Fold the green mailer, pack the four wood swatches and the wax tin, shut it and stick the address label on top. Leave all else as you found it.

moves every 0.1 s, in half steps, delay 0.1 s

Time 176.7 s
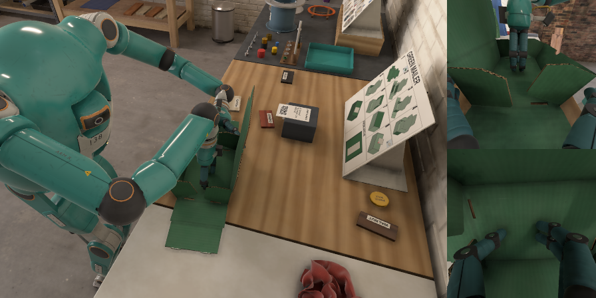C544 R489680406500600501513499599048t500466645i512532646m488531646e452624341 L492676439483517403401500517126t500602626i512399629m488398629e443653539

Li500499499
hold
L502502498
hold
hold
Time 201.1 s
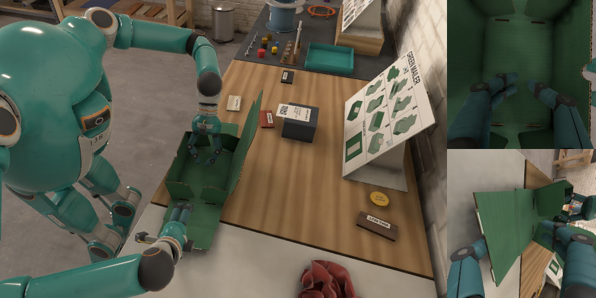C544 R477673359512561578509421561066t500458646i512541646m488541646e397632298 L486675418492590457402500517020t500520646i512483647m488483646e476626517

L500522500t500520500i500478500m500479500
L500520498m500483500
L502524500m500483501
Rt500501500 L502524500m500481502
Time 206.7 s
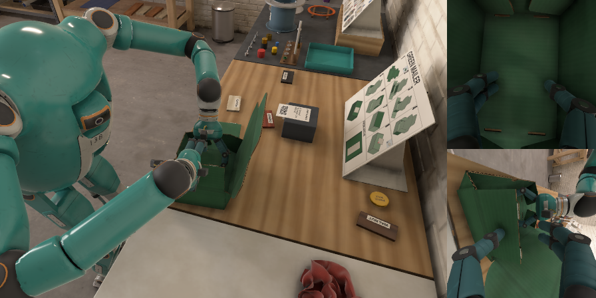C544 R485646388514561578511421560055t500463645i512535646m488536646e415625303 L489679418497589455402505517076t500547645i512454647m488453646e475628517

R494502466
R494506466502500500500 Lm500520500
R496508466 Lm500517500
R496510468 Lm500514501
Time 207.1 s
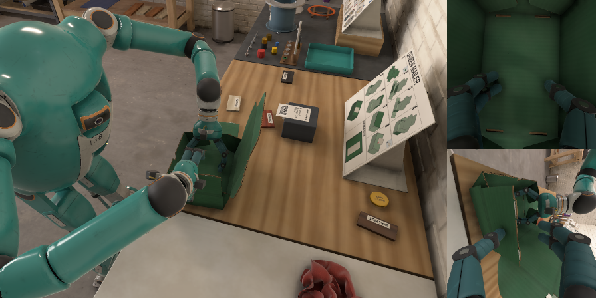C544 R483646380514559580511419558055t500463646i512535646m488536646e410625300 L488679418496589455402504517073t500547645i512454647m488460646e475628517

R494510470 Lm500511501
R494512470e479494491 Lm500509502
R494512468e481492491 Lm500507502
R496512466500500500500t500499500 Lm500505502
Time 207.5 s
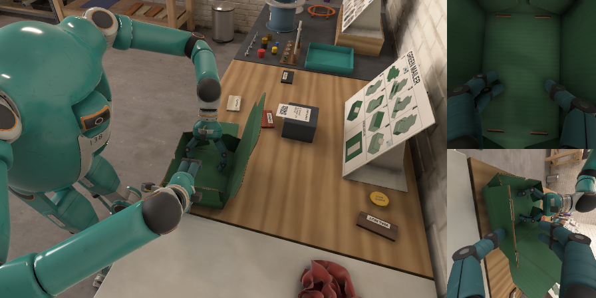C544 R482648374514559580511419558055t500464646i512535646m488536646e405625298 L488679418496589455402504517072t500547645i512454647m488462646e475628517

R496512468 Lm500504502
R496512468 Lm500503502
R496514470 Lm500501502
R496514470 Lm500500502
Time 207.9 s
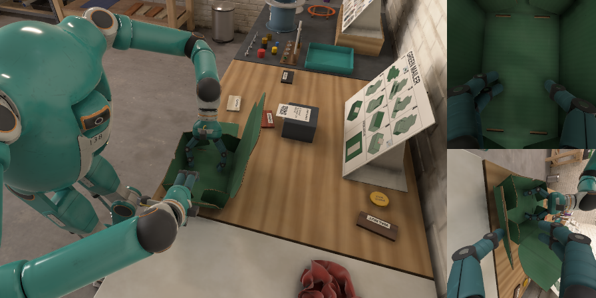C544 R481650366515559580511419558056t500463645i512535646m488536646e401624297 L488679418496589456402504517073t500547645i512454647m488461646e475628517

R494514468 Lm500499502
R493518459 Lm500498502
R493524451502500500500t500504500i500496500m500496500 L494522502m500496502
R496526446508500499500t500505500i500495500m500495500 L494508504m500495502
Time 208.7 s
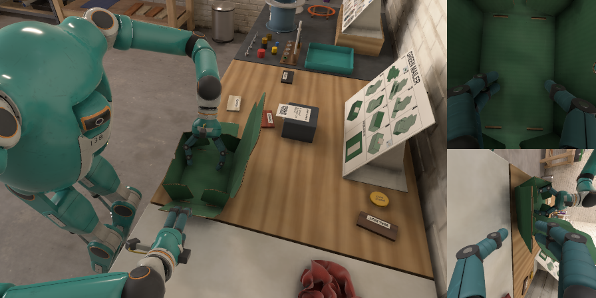C544 R478658348516551585509414550043t500470646i512529646m488529646e393627296 L487676418493590457402501517076t500547645i512454647m488455648e476626517

R500536494518500497500t500508500i500492500m500492500 L505452508m500500498
R504538506518500497500t500503501i500496501m500497501 L507448511500502500500
R505538512516500497500t500504500i500496500m500496500 L507448515
R504536524514500499500t500504500i500495500m500496500 L506460528492502503500
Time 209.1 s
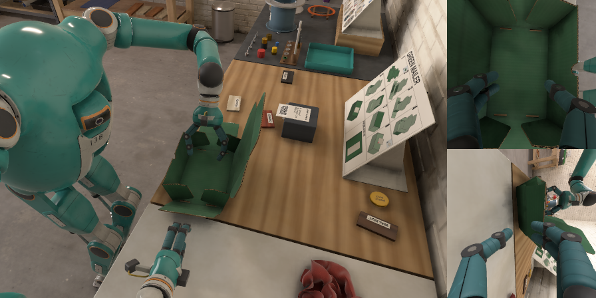C544 R478664344517538591507407537029t500477645i512523646m488523646e394636299 L488665419493590457402500518076t500547645i512454647m488455647e477621517

R504534534510500499500i500496500m500495500 L507474543482500505500
R502522526t500506498i500495499m500496499 L511482553478500505500
Rt500501500i500499500m500498500 L510480555480500503500
L510478555480500505500
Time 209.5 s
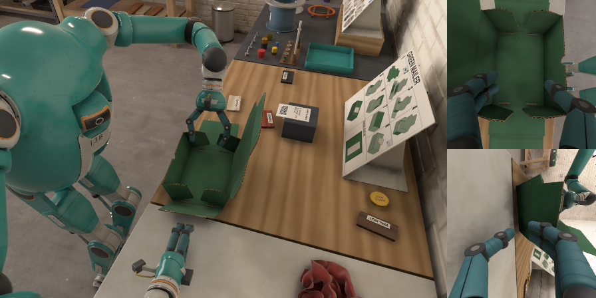C544 R479671350517531594505405530020t500481645i512518646m488519646e395642302 L490658427490585447402500518076t500547645i512454647m488454646e472619528

Rt500498501 L510482555478500505500t500503500i500496500m500496500
L514496563472500506500
L515512571465500508500t500504500i500496500m500496500
L515518575463500508500t500505500i500495500m500495500
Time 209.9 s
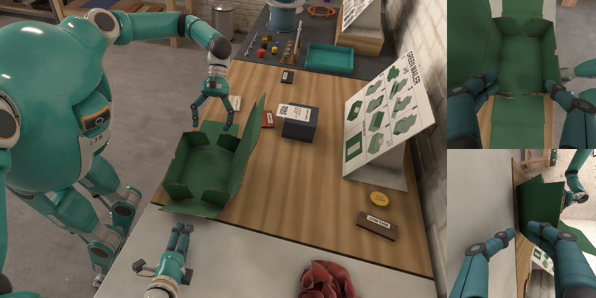C544 R479671350517531594505405530020t500481645i512518646m488518646e395642302 L492654439488574434402500518080t500549645i512452647m488452646e462619543

L513518569464500506500t500503500i500497500m500497500e439526544
L511530547466500506500t500510500i500490500m500490500e452540523
L509544523468502506500t500505500i500497500m500498500
L505552512468502504500t500509500i500491500m500491500
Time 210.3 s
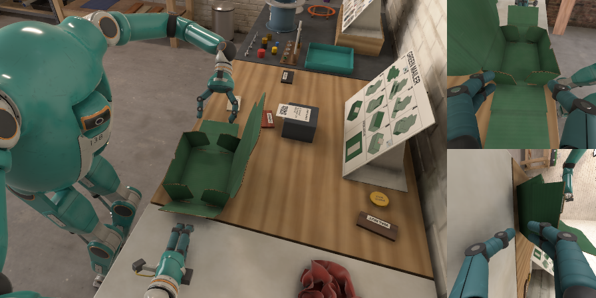C544 R478671350517531594505405530020t500481645i512518646m488518646e394642302 L495658453485553416402500518090t500554646i512447647m488447647e449625552

L505554508468500504500t500502500i500498500m500498500
L502544494474500504500t500508500i500490500m500490500
L500536476482500505500t500505500i500498500m500498500
L500532466486500503500t500509500i500491500m500491500
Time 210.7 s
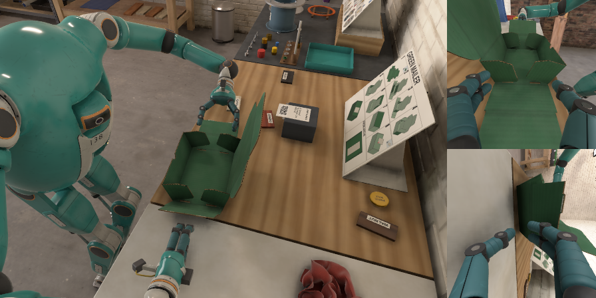C544 R478671350517531594505405530020t500481645i512518646m488518646e395642303 L496668454483532407402500518105t500562646i512440647m488440647e444641549

L500532468486500503500t500511499i500486498m500485498
L501520480t500520492i500478492m500477492
L500508494t500524487i500474487m500474487
Lt500526482i500473483m500474483
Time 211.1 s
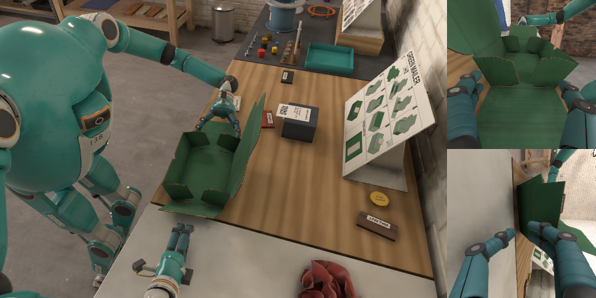C544 R479671350517531594505405530020t500481645i512518646m488518646e395642303 L496674448482522404402500519126t500576644i512424645m488424645e444649542

hold
Lt500510491m500490493
Li500497497
L498500498
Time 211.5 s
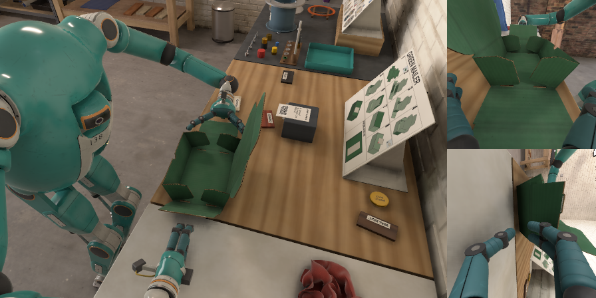C544 R479671350517531594505405530020t500481645i512518646m488518646e395642303 L496674448482523404402500519126t500601627i512398629m488400630e444649542

R500500504 L495502490
R500500506 L493504480498498500500
R500500506 L492504473
R500502506 L490506473
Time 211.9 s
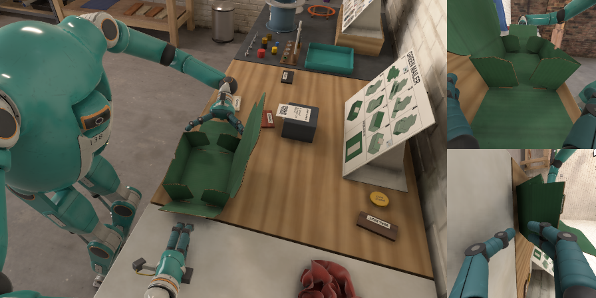C544 R479671351517531594505405530020t500481645i512518646m488518646e394642303 L495674446482522404402500518126t500602626i512400630m488398629e443650542

R500502506 L493504478
R500502506 L495504482
R500500506500498500500 L497502484e508498497
R500500506 L499500484t500497503i500501501m500503502
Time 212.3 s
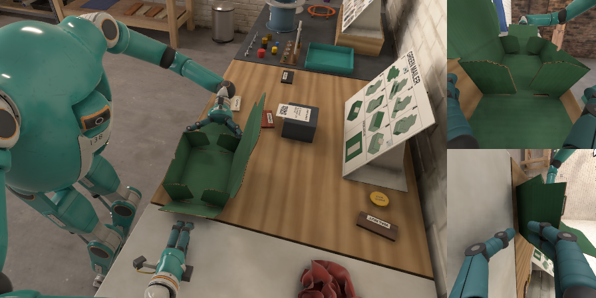C544 R478671352517531594505405530020t500481645i512518646m488518646e394643303 L494675441483522404402500518126t500602626i512400630m488398629e444652540

R502500504 L501498490i500503502m500502502
L498500494i500504502m500503502
L498500496498500500500t500497502i500502502m500502502
L498500496t500490507i500507505m500509506
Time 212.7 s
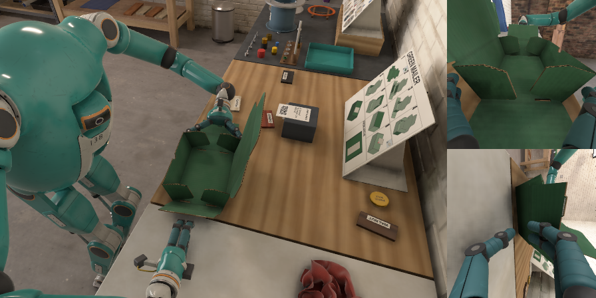C544 R479671353516531594505405530020t500481645i512518646m488518646e395643303 L493675438483522404402500518126t500599628i512402632m488400630e445651540

L498500496498500500500t500495505i500505503m500504502
L498500496498500500500t500501499i500500499m500507503
L498500496498500502500t500498501i500500499m500499499
L498500498498500502500t500494504i500503502m500503501
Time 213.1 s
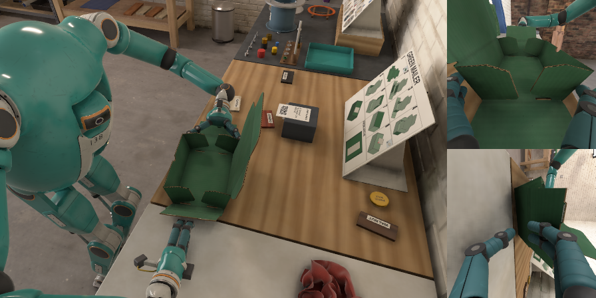C544 R479671353516531594505405530020t500481645i512518646m488518646e395643303 L493675437483520404402501518126t500594632i512407635m488407634e444652539

L500500498t500492506i500505504m500502502
Lt500493504i500505503m500504502
Lt500493504i500506503m500505503
Lt500492505i500508504m500507504
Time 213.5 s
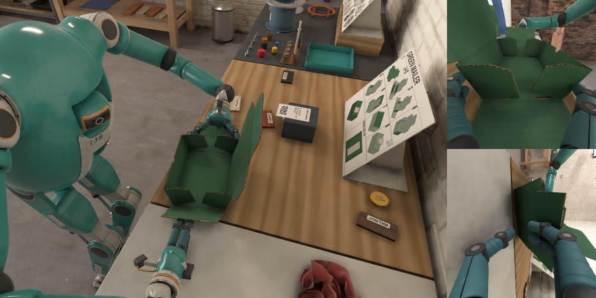C544 R479671353516531594505405530020t500481645i512518646m488518646e395643303 L493675437482519403402500518126t500588636i512409636m488409636e444653538

Lt500493504m500506503
Lt500494504i500506504m500505503
Lt500493504i500507504m500506503
Lt500495503i500505503m500504502
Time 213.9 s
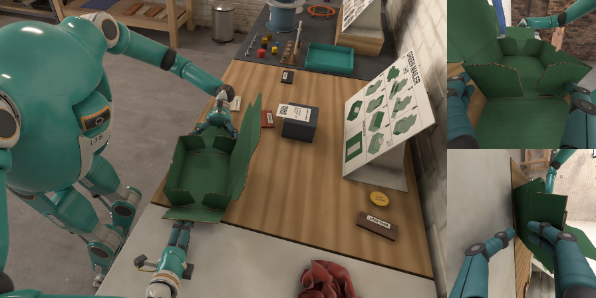C544 R479671353516531594505405530020t500481645i512518646m488518646e395643303 L493675437482519403402500518126t500581641i512416640m488416640e444653538

R498500500 Lt500498501
Lt500501500i500501501m500500501
Lt500508495i500495497m500496498
Lt500512494i500493496m500493497
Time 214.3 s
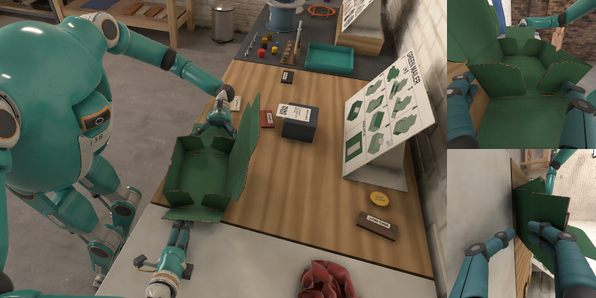C544 R478671353516531594505405530020t500481645i512518646m488518646e395643303 L493675437482519403402500518126t500577643i512420642m488419641e444653538

Lt500511494i500492496m500493496
Li500495497
hold
hold
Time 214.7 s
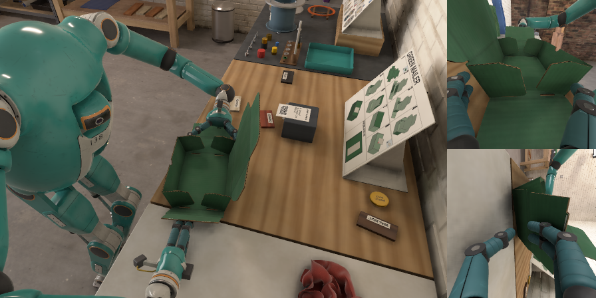C544 R478671353516531594505405530020t500481645i512518646m488518646e395643303 L493675437482519403402500518126t500589637i512412638m488412638e444653538

R516500503500490500500 L500498502t500504497i500495497m500495497
R530500504500480500500 L500498504i500496497m500496497
R524500504 L498500506t500508494i500492495m500492495
R508500503500494500500 L496502506t500502498i500498498m500498498
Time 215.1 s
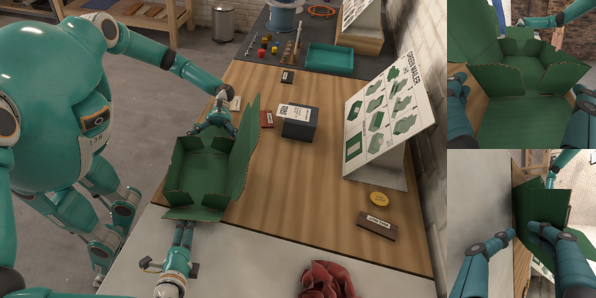C544 R481671353510531595503405530020t500481645i512518646m488518646e402643305 L493674437483519403402500518126t500592635i512409636m488409636e444652539

L494500506t500508492i500490494m500490494
L496498506500498500500
L492500503502494500500
L486502501502490498500
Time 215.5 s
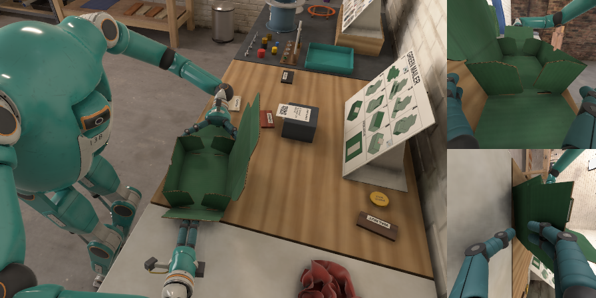C544 R482671353507531595502405530020t500481645i512518646m488518646e404643306 L492675438483519403402500517126t500599628i512399630m488399630e443652540

L484504499504488498500
L486504497504488500500
L491502491502492500500
L495502486
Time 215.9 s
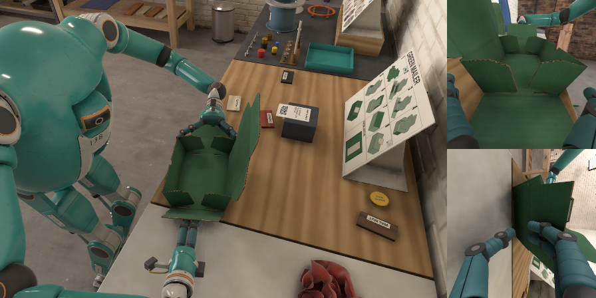C544 R482671353507531595502405531020t500481645i512518646m488518646e404643306 L489675438491522403400500509126t500601626i512397629m488397629e439652544

L497500482
R500498500t500499500 L497498482
R500488500e500490494 L499500482
R500478500502500500500i500501500m500501500e499486492 L499500484
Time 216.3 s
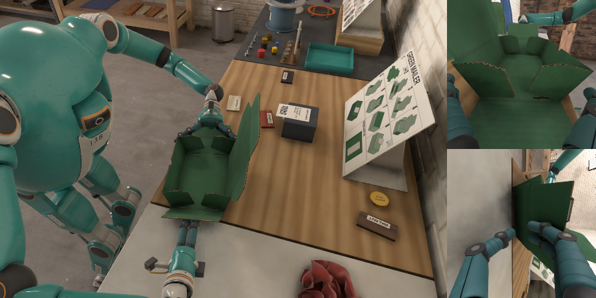C544 R482671353507531595502405531020t500481645i512518646m488518646e404643306 L488675435492522403400500508126t500601626i512397629m488397629e439652543

R500474498
R500476500502500500500t500497500i500504500m500504500 L500500498
R501476510504500500500
R503480522506500500500t500496500i500504500m500504500
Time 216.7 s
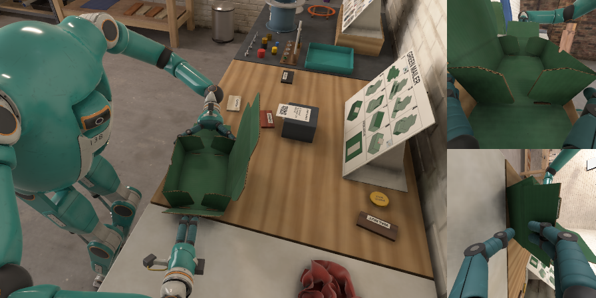C544 R482666353507530595502404530022t500480645i512519646m488519646e404641304 L488675433492522403400500508126t500601626i512397629m488397629e440653542

R502486524t500496500i500504500m500504500
R503490522502500500500t500496500i500504500m500504500
R501492520502500500500t500496500i500504500m500505500
R501492520504500500500t500496500i500504500m500504500
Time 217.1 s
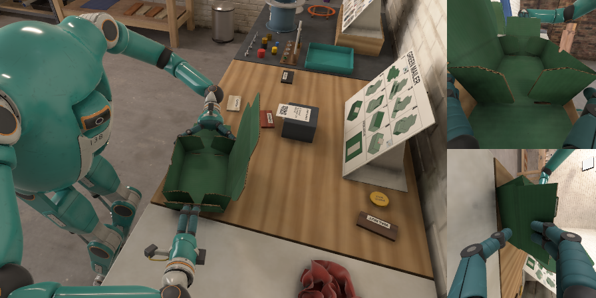C544 R483662358507527596502404527032t500475645i512524646m488524646e404641305 L488675433492522403400500508126t500601626i512397629m488397629e440653542

R501496520504500500500t500495500i500505500m500505500
R500498524504500498500
R500498524504500498500t500495500i500506500m500506500
R501500522504500500500
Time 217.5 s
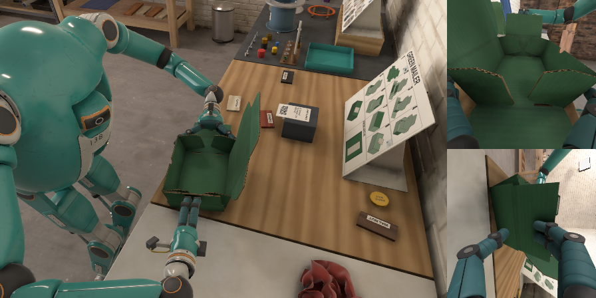C544 R483661362507524597502403524041t500470645i512528646m488528646e404643306 L488675433492522403400500508126t500601626i512397629m488397629e440653542

R503500522504500500500t500494500i500506500m500508500
R503502522t500496500
R503502522502500500500t500494500i500507500m500510500
R501502522504500500500t500496500i500504500e502504504
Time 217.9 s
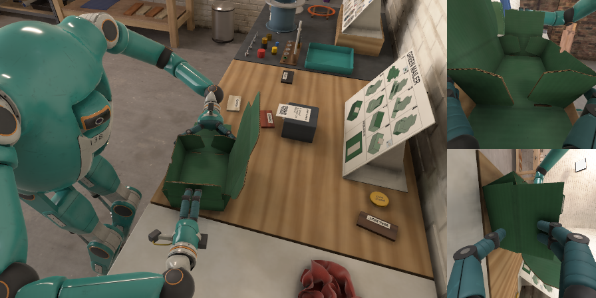C544 R483661367507522597502402522053t500464645i512534646m488534646e404645307 L488675433492522403400500508126t500601626i512397629m488397629e440653542

R501504522508500499500t500493500i500507500m500511500
R503506522512502499500t500496500i500504500 Li500501500
R504510524514500499500t500493500i500507500m500511500
R503508522512500499500m500509500
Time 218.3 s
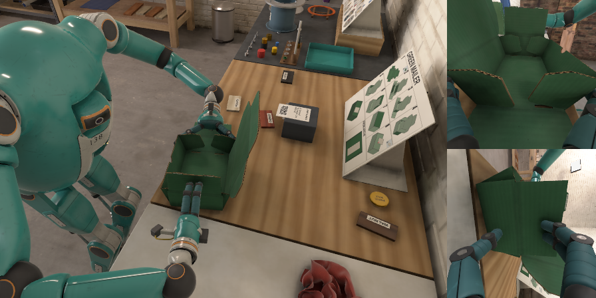C544 R484662372508516598501401516067t500458645i512540646m488544646e404648309 L488675433492522403400500508126t500601626i512397628m488397629e440653542

R501504514508500501500
Rm500503500
Rm500500501 Lt500501500i500498498
Rm500498500
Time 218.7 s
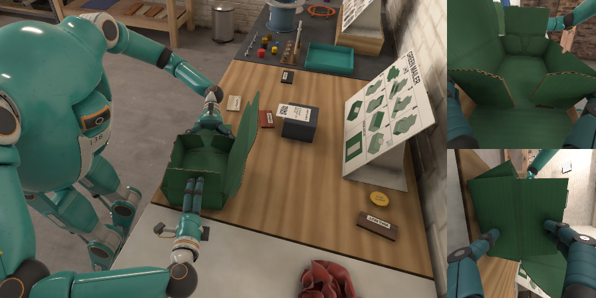C544 R484663375508510599501400510078t500454645i512545646m488552646e405651312 L488675433492522403400500508126t500601626i512399630m488397629e440653542

Rm500496500 Lt500497502i500500499m500504502
R500500502m500496500 L500500498500504500500t500495504i500503503m500504503
R498502504500502500500m500496500 L500500498500506500500t500490507i500508505m500507505
R498502504m500496500 Lt500483511i500514510m500512509
